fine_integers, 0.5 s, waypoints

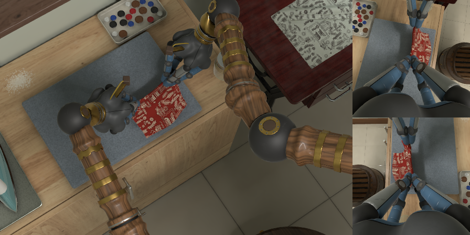R 782 50 132, -1 61 -79, 70 -56 -44, 3, tips 0 -9 183, 8 3 183, 0 14 183, -10 0 183. L 772 183 133, 11 -61 -79, -58 -68 45, 2, tips 0 8 183, 8 -2 183, 1 -13 182, -10 0 183. Camera 227 424 1713, 26 -19 -94, -55 -84 2
78190,5016,13222,-23197,-9561,-3115,329,0,-900,18316,794,287,18265,23,1389,18251,-1038,-6,18344,77208,18318,13269,24119,-7255,4010,155,0,847,18293,850,-158,18315,90,-1268,18213,-999,-25,18279

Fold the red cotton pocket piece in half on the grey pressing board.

83007,5353,9525,-23234,-9527,-3278,0,0,1915,16757,-2794,9,16069,31,-2145,15908,2553,17,15956,81807,18772,9559,24189,-7225,4119,0,0,-1942,16746,-2752,38,16005,-31,2143,15825,2480,-12,15988
